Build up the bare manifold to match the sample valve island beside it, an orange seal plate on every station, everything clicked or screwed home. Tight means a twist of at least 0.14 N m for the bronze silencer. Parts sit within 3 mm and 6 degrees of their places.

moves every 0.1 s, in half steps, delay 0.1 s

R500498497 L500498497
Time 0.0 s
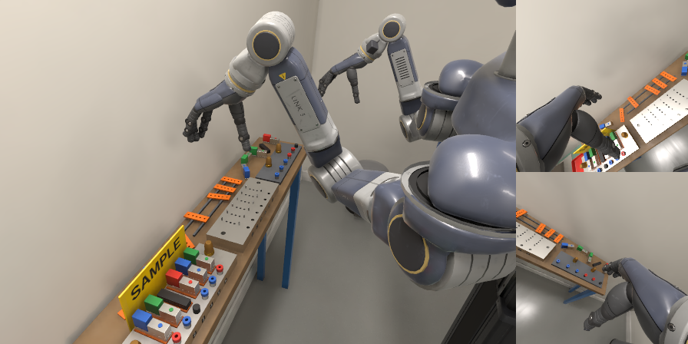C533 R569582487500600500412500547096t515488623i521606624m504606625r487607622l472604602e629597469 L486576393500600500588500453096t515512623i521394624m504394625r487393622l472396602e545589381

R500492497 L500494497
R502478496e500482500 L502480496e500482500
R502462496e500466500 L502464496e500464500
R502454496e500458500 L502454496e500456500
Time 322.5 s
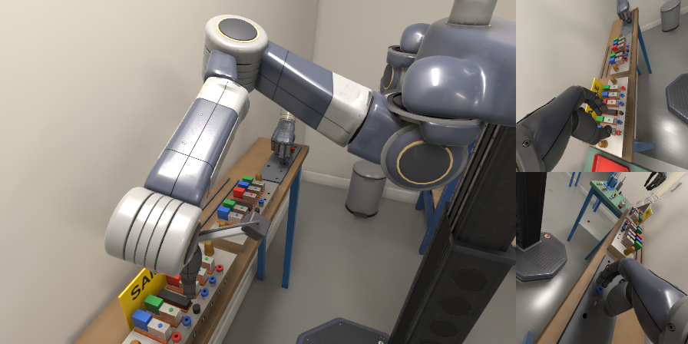C533 R532645498500600500471500404027t515526624i524568626m506568625r490540566l478539559e607601500 L478606328500600500524500403027t515474624i524433625m506433625r490460566l479461559e495529369

Ri500494500m500495500
Rt500504500i500494500m500495500
Rt500504500i500494500m500495500
Ri500494500m500495500
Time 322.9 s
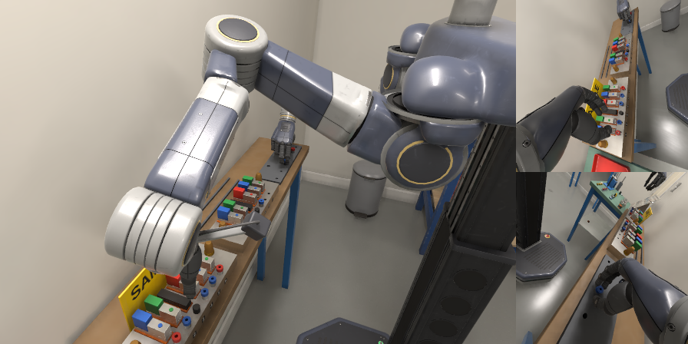C533 R532645498500600500471499404017t515530624i524562626m506563625r490540566l478539559e607601500 L478606328500600500524500403027t515474624i524433625m506433625r490460566l479461559e495529369

Rt500504500i500494500m500495500
Rt500504500i500493499m500494499
Rt500501500i499498499m500499499
Rt500506498i499497498m500497498r500500499
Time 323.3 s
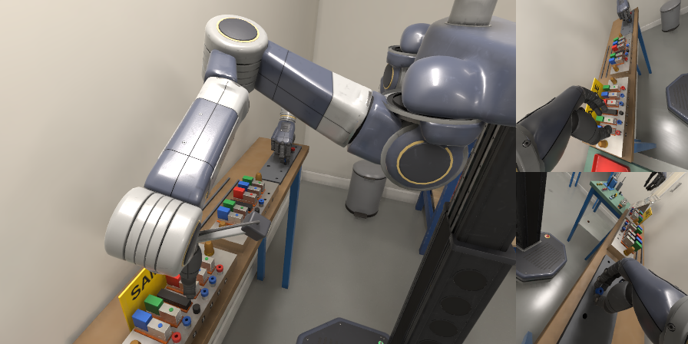C533 R532645498500600499471499404009t515532625i525556626m506558626r490540566l478539559e607601500 L478606328500600500524500403027t515474624i524433625m506433625r490460566l479461559e495529369

Rt501511496i498495498m500495497r500500497l501500497
Rt501514495i498493498m500493497
Rr500500497
Ri499492497m499492497r500500497l501501498
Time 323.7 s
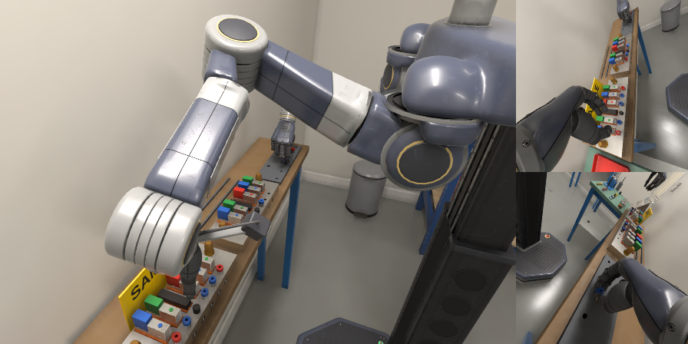C533 R532645498500600499471499404007t516535624i523556626m507558625r490540563l479539557e607601500 L478606328500600500524500403027t515474624i524433625m506433625r490460566l479461559e495529369

Rl501501498
Rr500500497l500501498
R502496499i498494498r500501497l500500498
R502476499
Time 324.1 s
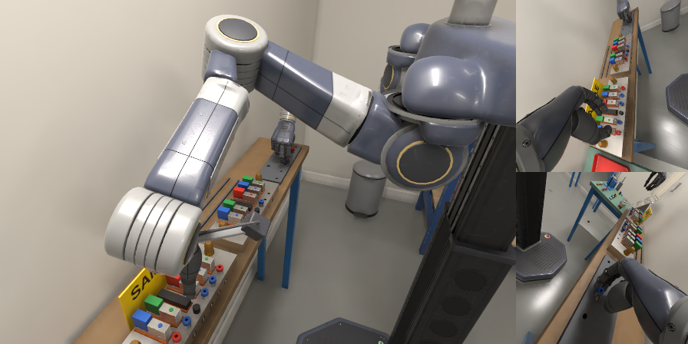C533 R532645498500600499471499404006t516535623i524554625m506558625r490540560l479540554e607601500 L478606328500600500524500403027t515474624i524433625m506433625r490460566l479461559e495529369

R502456492r500501497l500501498
R495458459
R490468425
R487482404r500501499l500501499e491514489
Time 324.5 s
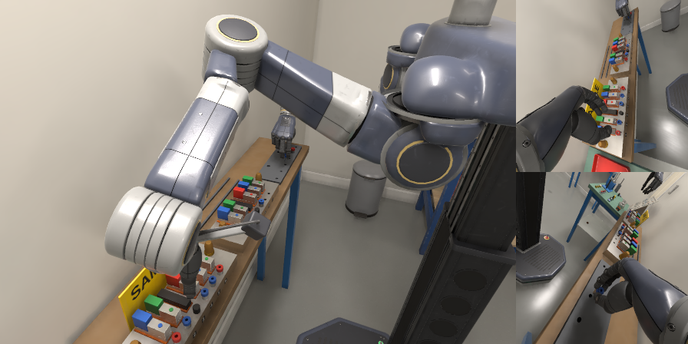C533 R531637492500600500471500404006t516535623i524555625m506558625r490541557l478541552e607602500 L478606328500600500524500403027t515474624i524433625m506433625r490460566l479461559e495529369

R484490399e487514489
R478494397500500500500
R474494398t500511497m500492496r499502499
R470494402
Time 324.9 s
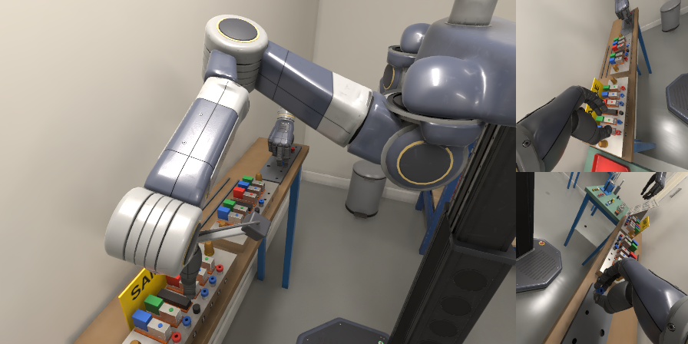C533 R526635470500600500471500404006t516535623i524555625m506558625r490542556l478542551e603606497 L478606328500600500524500403027t515474624i524433625m506433625r490460566l479461559e495529369

R466492404e449504495
R462494404e441500497
R459496408
R463500420
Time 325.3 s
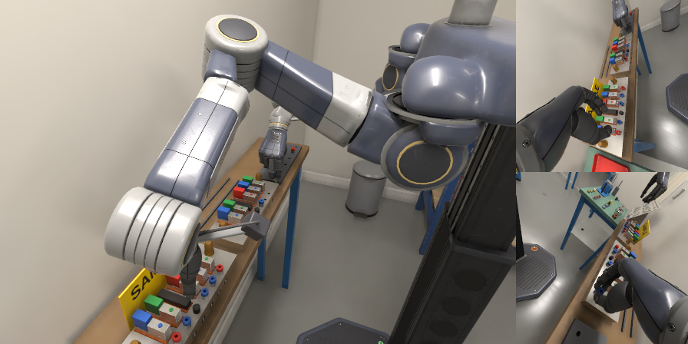C533 R518634449500600500471500404006t516535624i524554625m506558625r489543556l478542551e590606496 L478606328500600500524500403027t515474624i524433625m506433625r490460566l479461559e495529369

R470504434
R482512457
R493516479
R498510492
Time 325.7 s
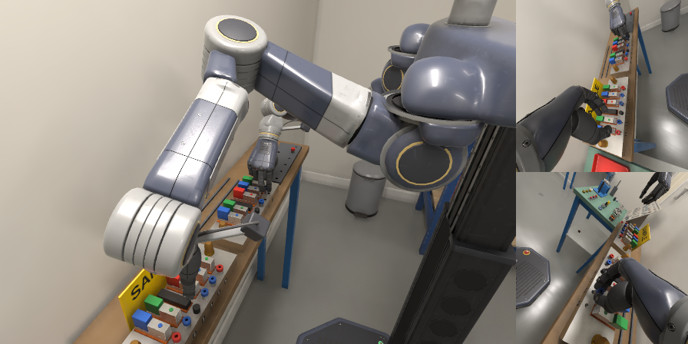C533 R512636436500600500471500404006t516535624i524554625m506558625r489543556l478542551e583607493 L478606327501600500524500403027t515474624i524433625m506433625r490460566l479461559e495529369

hold
Rt499512496i499496499
hold
hold
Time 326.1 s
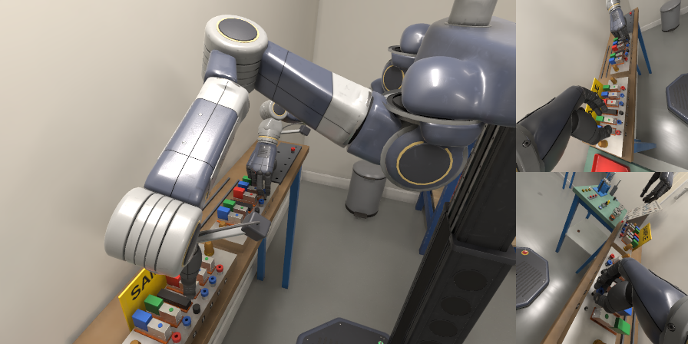C533 R512637436500600500471500404006t515535624i524554625m506558625r489543556l478542551e583607493 L478606328500600500524500403027t515474624i524433625m506433625r490460566l479461559e495529369

hold
hold
hold
R503500501
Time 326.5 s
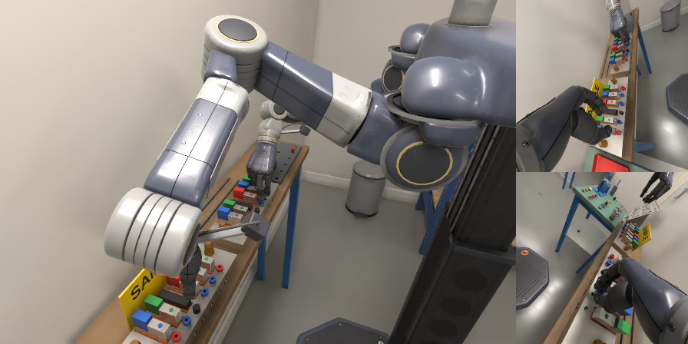C533 R512637436500600500471500404006t515535624i524554626m506558625r489543556l478542551e583607493 L478606328500600500524500403027t515474624i524433625m506433625r490460566l479461559e495529369

hold
R503500501
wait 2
R504502500503500501500
R503506498505500501500
R503506498
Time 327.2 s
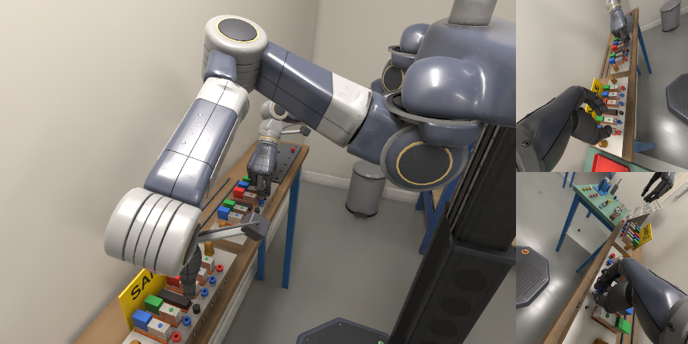C533 R512638436499600502471502404006t515535624i524554626m506558625r489543556l478542551e583608493 L478606328500600500524500403027t515474624i524433625m506433625r490460566l479461559e495529369

R503506498
R502508499
R502508499
hold
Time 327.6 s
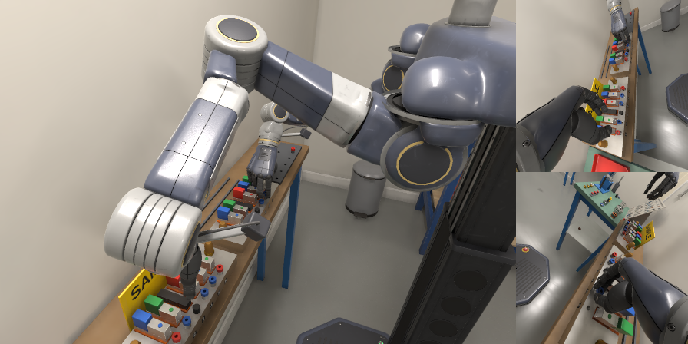C533 R512640435499600502471502404006t515535624i524554626m506558625r489543556l478542551e583608492 L478606328500600500524500403027t515474624i524433625m506433625r490460566l479461559e495529369

hold
hold
R503500501t500506498i500498499m500496498
R502500503t500499500i500499500m500499500
Rt500498500i500502500m500501500
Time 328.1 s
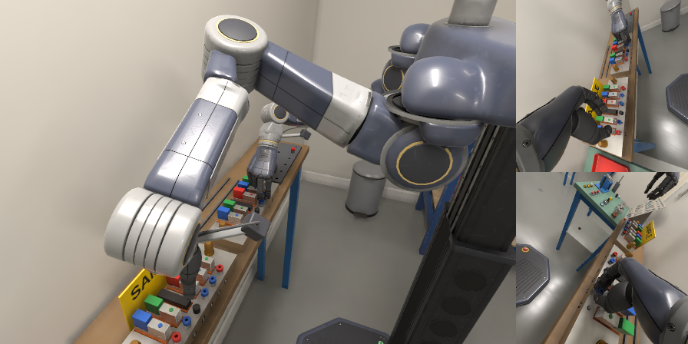C533 R512640436499600502471502404007t515534624i524554626m506559625r489543556l478542551e584608492 L478606328500600500524500403027t515474624i524433625m506433625r490460566l479461559e495529369

Rt500498500i500503500m500503500
Rt500497500i500504500m500504500
Rt500497500i500504500m500504500
Rm500504500
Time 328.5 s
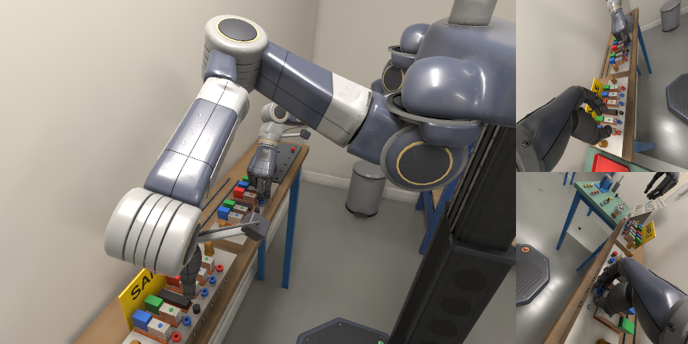C533 R512640436499600502471502404014t515530624i524558626m506561625r489543556l478542551e584608492 L478606328500600500524500403027t515474624i524433625m506433625r490460566l479461559e495529369

R502498499t500499500i500503500m500505500
R504480500t500497500i500509500m500508500r500499502l500500503
R508458507m500508500r500498506l501498505e491480517
R518462540m500503500r500499504l501496504
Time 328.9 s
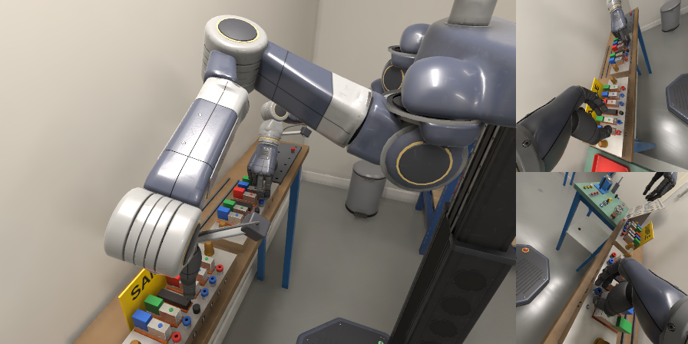C533 R513635437499600502471502404025t515527624i524566626m506569625r490542558l478542554e583606494 L478606328500600500524500403027t515474624i524433625m506433625r490460566l479461559e495529369

R528478578m500499500r500498506l501498504
R536488599r500499505l501499503
R538494603t500499500l500500503
R536498604499498498500e549486518
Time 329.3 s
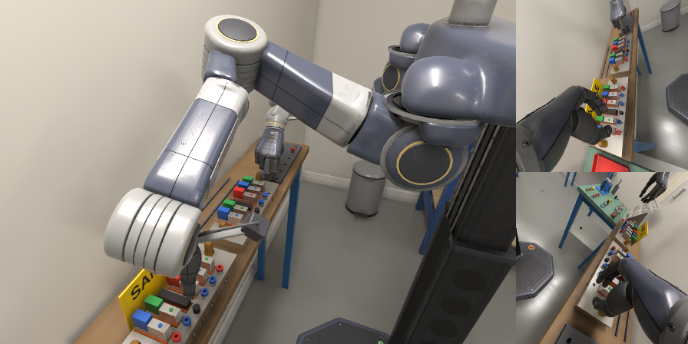C533 R519632456499600502471501404026t514527624i524568626m506568625r490540565l479539558e595605497 L478606328500600500524500403027t515474624i524433625m506433625r490460566l479461559e495529369

R533500603r500500501l500500501e543482519
R533500603e538484515
R535502602e535484512
R537502601499500498500e529480514
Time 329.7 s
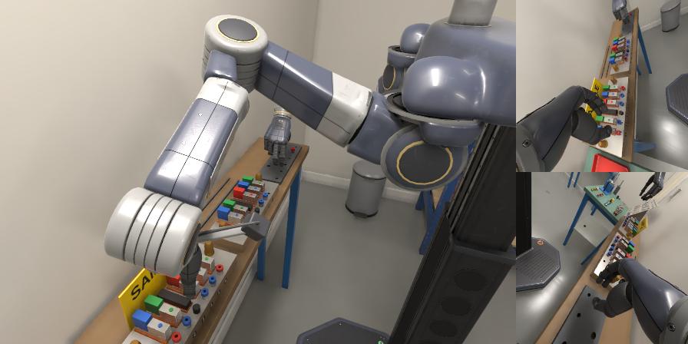C533 R528632482499600501471501404027t514526624i524568626m506568625r490540566l478539559e604602500 L478606328500600500524500403027t515474624i524433625m506433625r490460566l479461559e495529369

R535500602e522476518
R535500602e517474518
R537500601e513472518
R537500601e506470519
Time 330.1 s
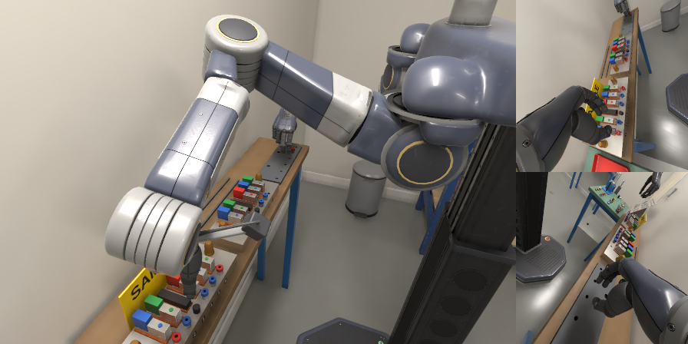C533 R536633505500600500471500404027t514526624i524568626m506568625r490540566l478539559e608596504 L478606328500600500524500403027t515474624i524433625m506433625r490460566l479461559e495529369

R536504599500500500500e500470521
R530514582e496476516
R522526559
R511532531
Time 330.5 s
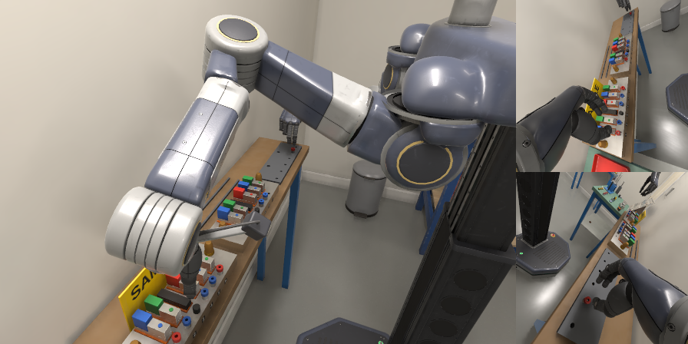C533 R541636521499600499471499404027t514526624i524568626m506568625r490540566l478539559e608592507 L478606328500600500524500403027t515474624i524433625m506433625r490460566l479461559e495529369

R502530508502500499500
R501518497
hold
hold
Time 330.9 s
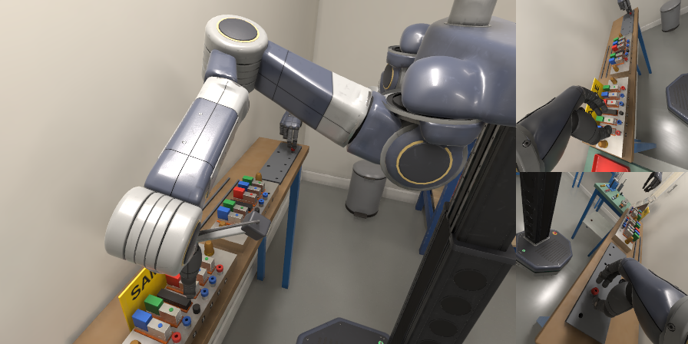C533 R541640522500600500471500404027t514526624i524568626m506568625r490540566l478539559e607593507 L478606328500600500524500403027t515474624i524433625m506433625r490460566l479461559e495529369

hold
R502498499
R502504499
R502514499
R501520497
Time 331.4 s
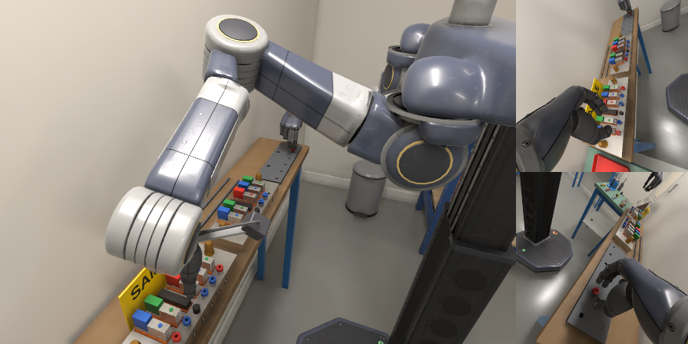C533 R541642522500600500471500404027t514526624i524568626m506568625r490540566l478539559e607593506 L478606328500600500524500403027t515474624i524433625m506433625r490460566l479461559e495529369

R502518499
R502512499
hold
hold
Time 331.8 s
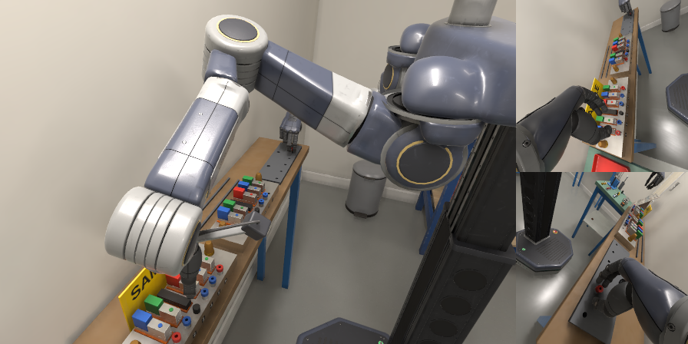C533 R541645522500600500471500404027t514526624i524568626m506568625r490540566l478539559e607594506 L478606328500600500524500403027t515474624i524433625m506433625r490460566l479461559e495529369

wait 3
R502498496
R501498495
hold
hold
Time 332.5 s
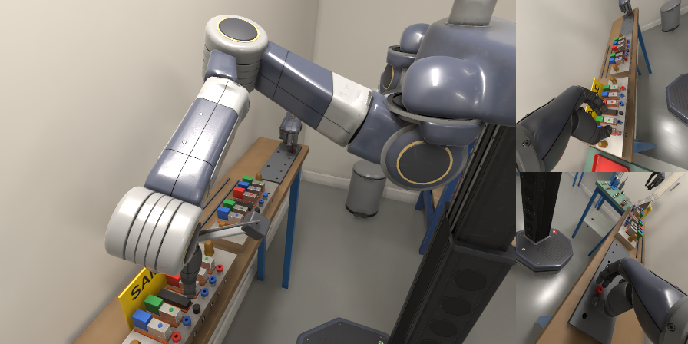C533 R541645522500600500471500404027t514526624i524568626m506568625r490540566l478539559e607594506 L478606328500600500524500403027t515474624i524433625m506433625r490460566l479461559e495529369

hold
Rt501504501i500494500m500496501
hold
Rt501504500i500494500m500495500
Rt500506500i500494500m500494500
Rt500506500i500494500m500494500
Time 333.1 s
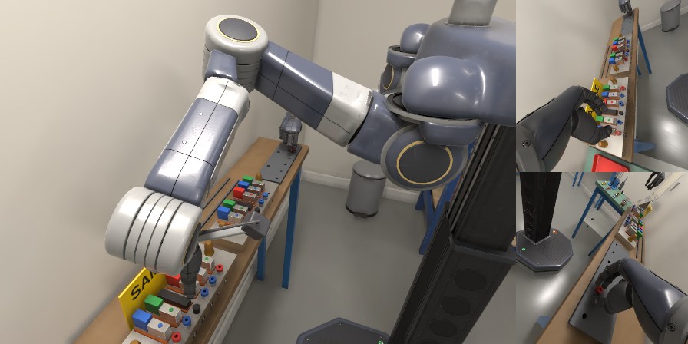C533 R541645522500600500471500404017t515530625i524562626m506563626r490540566l478539559e607594506 L478606328500600500524500403027t515474624i524433625m506433625r490460566l479461559e495529369

Ri500494500m500495500
Rt500503500i500497500m500494500
Rt500504499i499497499m500498499
Rt501510497i498495498m500496498r500500499l501500499
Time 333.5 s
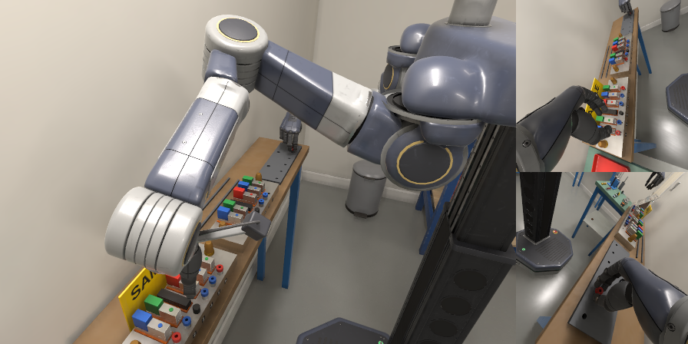C533 R541645522500600500471500404009t515533625i524557626m506558626r490540566l478539559e607594506 L478606328500600500524500403027t515474624i524433625m506433625r490460566l479461559e495529369

Rt501513496i498494498m500496497r500500497l501500497
hold
Rt500510497i499494498r500500497
Rr500500497l501501497
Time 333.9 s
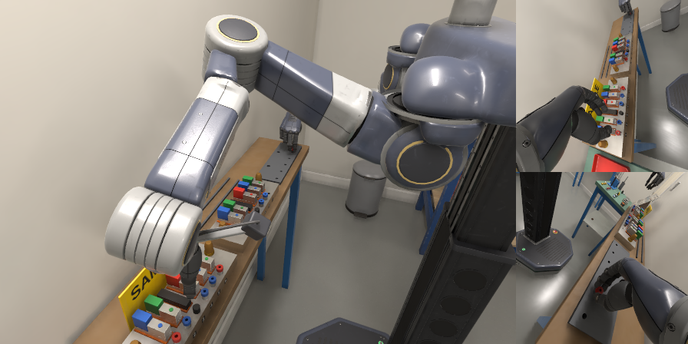C533 R541645522500600500471500404007t516536625i524558626m506558625r490540563l479539557e607594506 L478606328500600500524500403027t515474624i524433625m506433625r490460566l479461559e495529369

hold
Rr500500497
R502488499r500501497l500500498
R502466499
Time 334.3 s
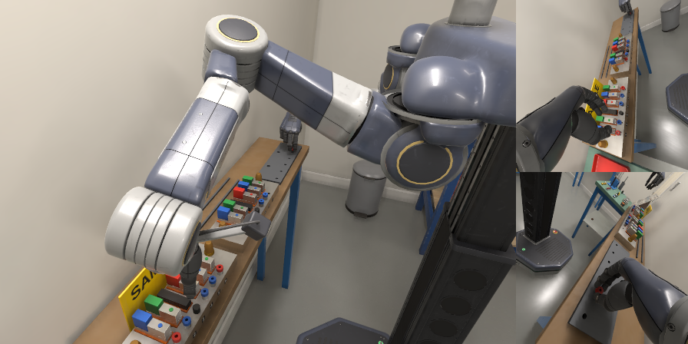C533 R541645522500600500471500404007t515535625i524557626m506558625r490540560l479540554e607594506 L478606328500600500524500403027t515474624i524433625m506433625r490460566l479461559e495529369

R500454479
R490462439r500501498l500501498e515506494
R481476407e514520485
R478486393e506530478
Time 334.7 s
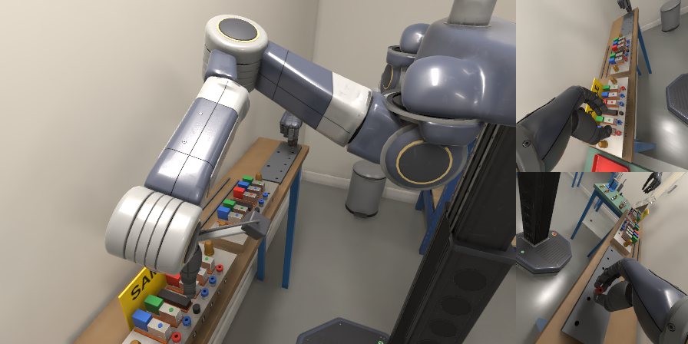C533 R540637513500600500471500404007t515535625i524557626m506558625r490542557l478540552e610596504 L478606328500600500524500403027t515474624i524433625m506433625r490460566l479461559e495529369

R475494392t500511496i499493497m500495498r500501499l500501499e499532478
R475496395t500513495e493528479
R474496398t500514495i498492497m500494497l500501500e485526481
R470496395t500509497i498495498m500495498e478522485
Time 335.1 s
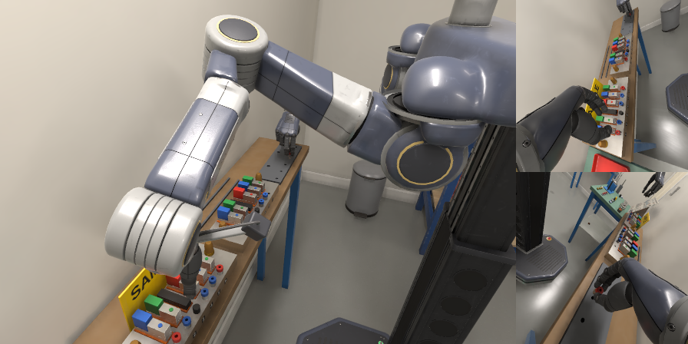C533 R534635490500600501471501404006t515536624i525557625m506558625r490543556l478542551e609602500 L478606328500600500524500403027t515474624i524433625m506433625r490460566l479461559e495529369

R466496395
R462496397
R459496399i499494498
R456496399e443506493
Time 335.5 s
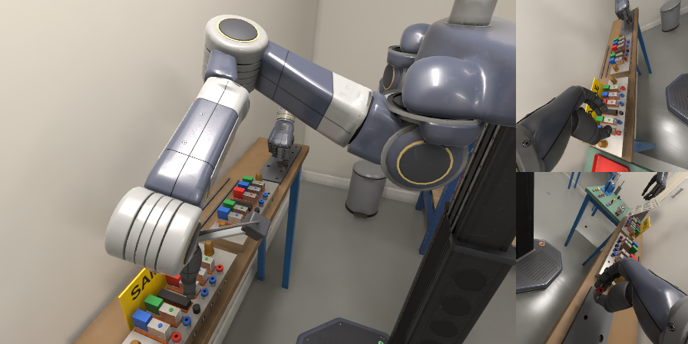C533 R526635467500600500471501404007t515535624i524557625m506558625r490543556l478542551e600606497 L478606328500600500524500403027t515474624i524433625m506433625r490460566l479461559e495529369

R458496402e441502494
R462500413t501512496i499493498e445502492
R471506434t501513496i498493498m500494497
R483514459t501514496m500493497
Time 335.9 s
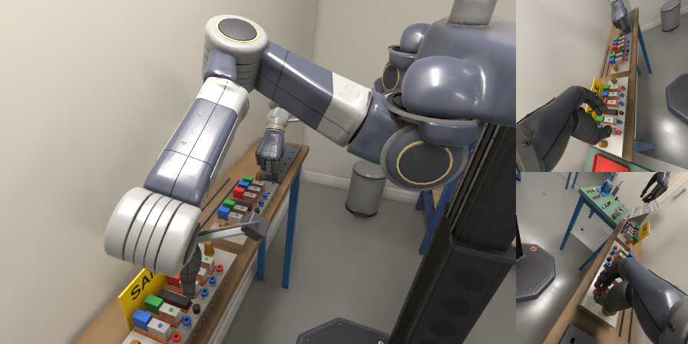C533 R516635447500600501471501404006t515536624i525557625m506558625r490543556l478542551e589606495 L478606328500600500524500403027t515474624i524433625m506433625r490460566l479461559e495529369

R494516481t501511497m499494498
Rt501509497i499494498m499495498
hold
Rt500509497
